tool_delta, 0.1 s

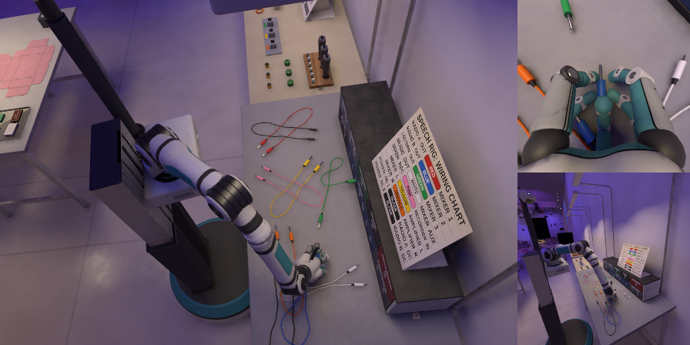R 53 1359 451, 37 74 56, 16 55 -82, 24, tips 0 -25 147, 24 -8 147, 5 14 143, 12 -17 93, -21 -2 141. Base. Camera 2225, -11 84 53, 99 13 0

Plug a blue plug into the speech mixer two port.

R498502502500500500504t500500500i500500500m499506502r500500500l494505501 B500500500
